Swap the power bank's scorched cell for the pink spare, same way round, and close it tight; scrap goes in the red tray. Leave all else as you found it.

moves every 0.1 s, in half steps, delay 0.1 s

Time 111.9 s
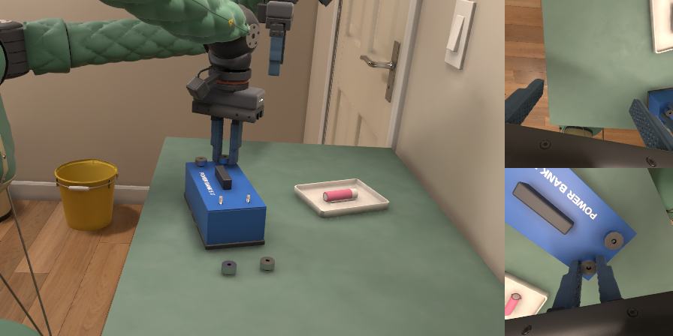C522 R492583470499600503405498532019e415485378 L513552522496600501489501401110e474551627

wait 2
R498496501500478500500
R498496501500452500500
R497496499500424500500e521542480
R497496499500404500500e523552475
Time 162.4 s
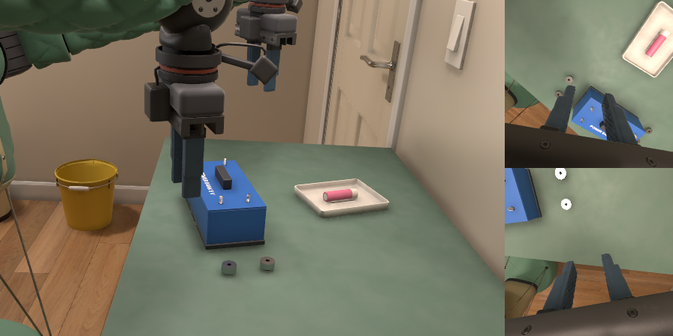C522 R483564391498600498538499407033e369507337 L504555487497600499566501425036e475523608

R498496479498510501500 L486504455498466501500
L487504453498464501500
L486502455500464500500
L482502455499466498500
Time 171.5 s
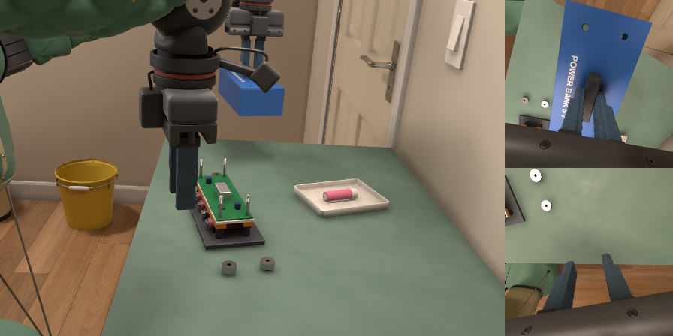C522 R482563385498600497530498405033e367509336 L502558527500600496596501528013e458521646

hold
hold
hold
L506504495
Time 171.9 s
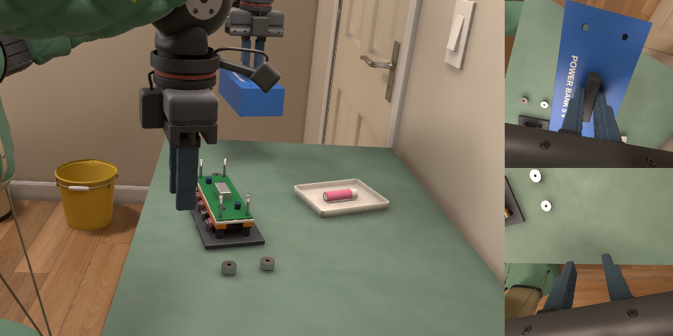C522 R482563385498600497530498405033e368509336 L502558527500600496596501528013e458521646

L513512487
L522524478
L529532472
L529534474
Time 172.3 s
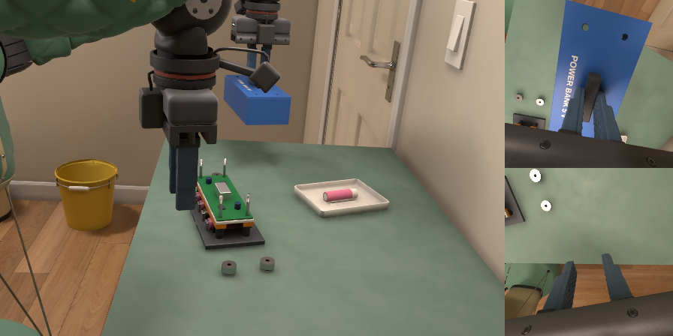C522 R482563385498600497530498405033e368509336 L506562523499600496596502528013e460522643

L529536477
L523542479
L521548483e520522472
L512552489
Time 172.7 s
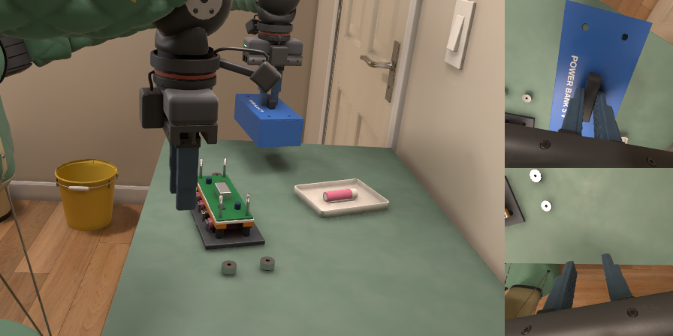C522 R482563385498600497530498405033e368509336 L512572518500600496596502528013e465526637

L504552496
L500542500
L496530502
L496514502
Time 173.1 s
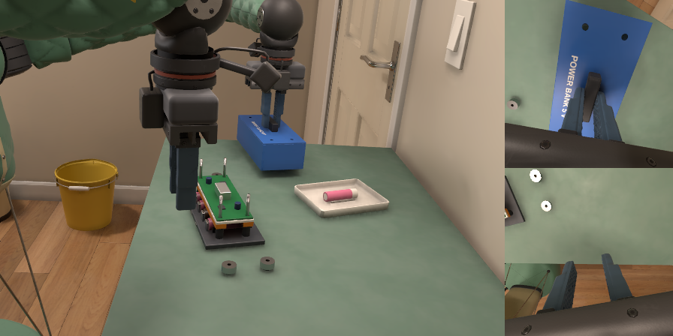C522 R482563385498600497530498405033e367509336 L514582516500600496596501528013e467531636

L496506502
L496502502
L496504502
L499504503
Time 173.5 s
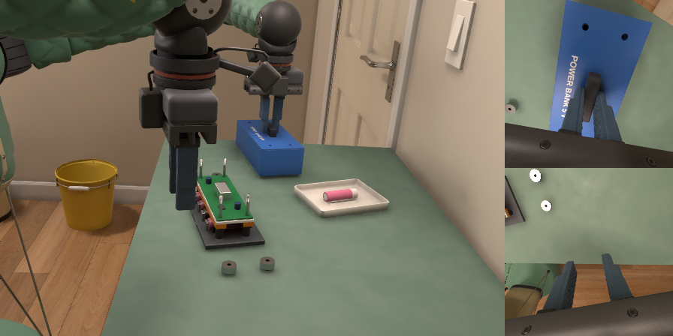C522 R482563385498600497530498405033e367509336 L513585516500600496596501528013e467532636

hold
L499498503
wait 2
L496496502500498500521
hold
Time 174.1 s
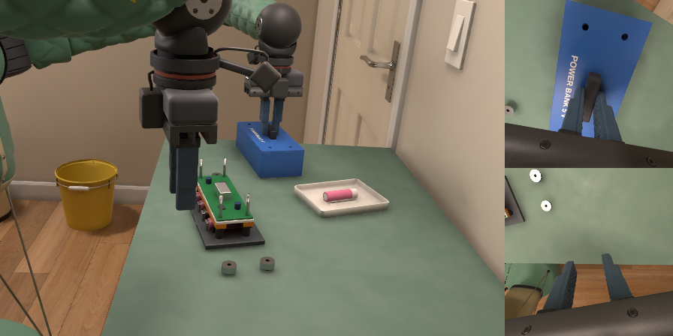C522 R482563385498600497530498405033e367509336 L514586516500600496596501528013e467533636

hold
L499498503
hold
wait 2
L496474502
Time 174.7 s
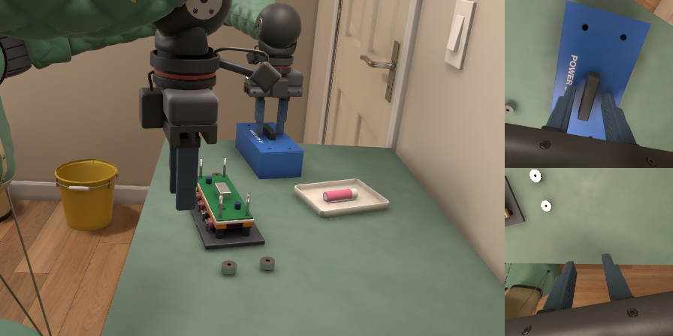C522 R482563385498600497530498405033e367509336 L514585516500600496596501529034e467533636

L497450504500502500540
L497442504499502498540
L496452497500500500540e501478484
L489458470500500500523
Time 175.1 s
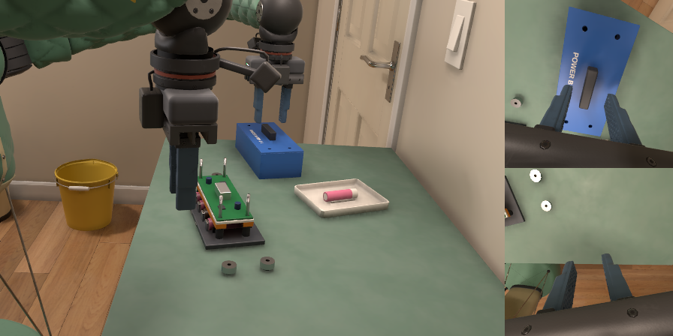C522 R482563385498600497530498405033e367509336 L513578517500600496596501528053e466530636

L480468438
L475478423
L472486418
L470492414
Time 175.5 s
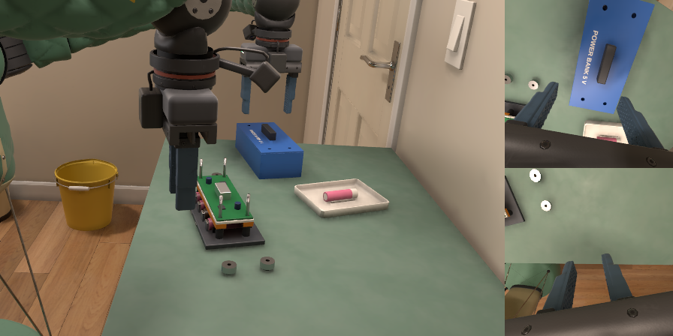C522 R482564385498600497530498405033e367509336 L510571503500600496596501528076e470524623

L471494416e526490418
L472494413e522490415
L471496416
L471500416
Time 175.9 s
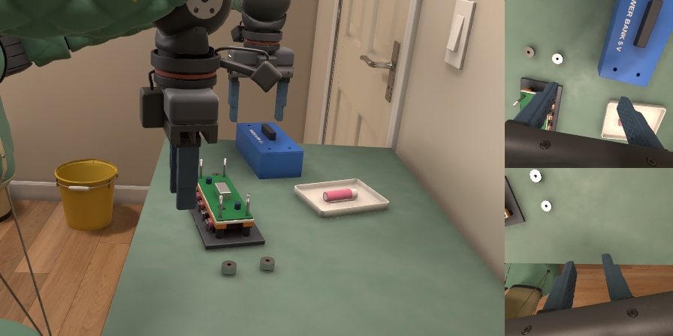C522 R482563385498600497530498405033e368508336 L505570486500600496596501528076e474521611

L474498421
L474502421
L472504418
L472506418e509502411
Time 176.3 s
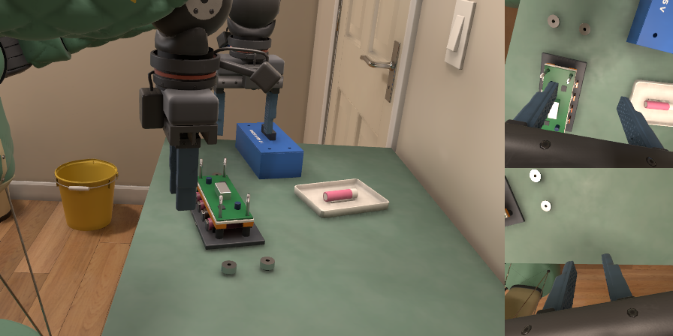C522 R482563385498600497530498405033e368509336 L499571468500600497596501528076e477520594

L472512422
L475530432
L482548451
L490552476
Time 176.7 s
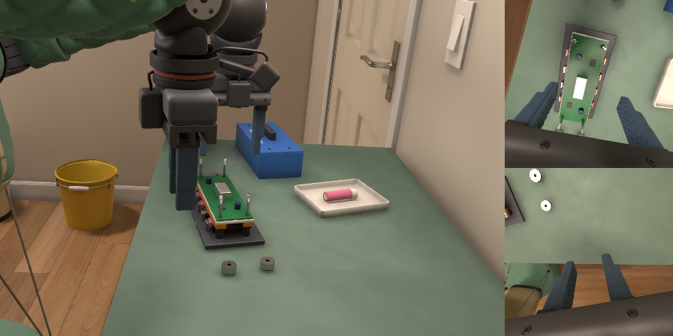C522 R482563385498600497530498405033e368508336 L494575451500600497596501528076e478521578

L497544495
L500522504
L499504503
hold
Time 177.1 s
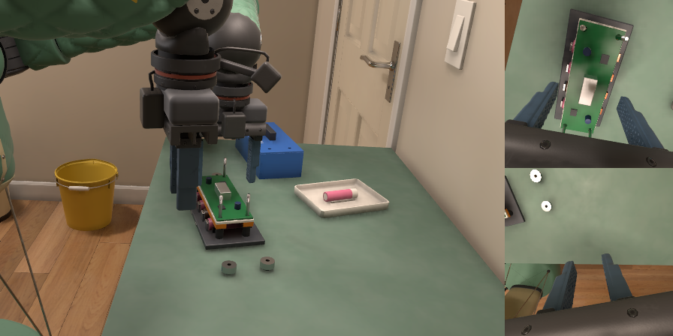C522 R483563385498600497530498405033e368508336 L494584447500600496596501528076e480525575

hold
L498502501
L496510502
L495516503
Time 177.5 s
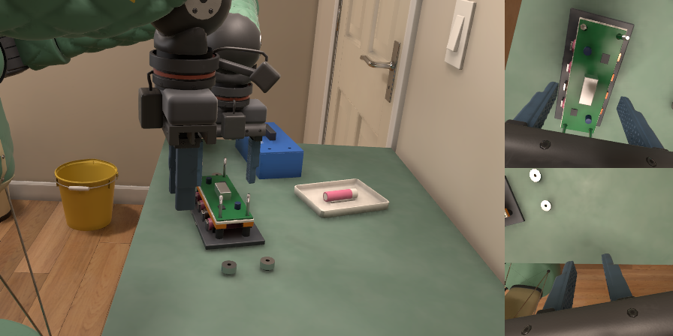C522 R482563385498600497530498405033e368508336 L493585447500600496596501528076e480526575

L496518502500498500500
L496520502
L496520502
L496516502
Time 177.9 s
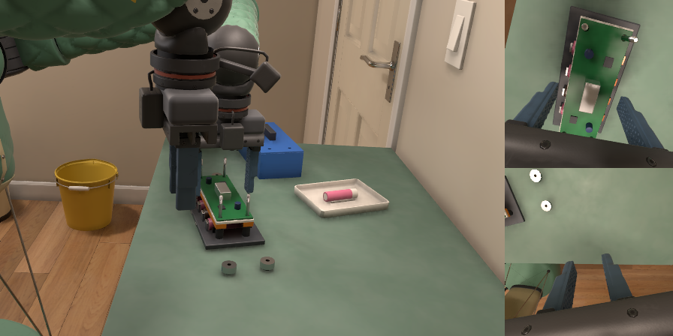C522 R482563385498600497530498405033e368508336 L493589447500600496596501529076e480528575

L496510502
hold
hold
hold
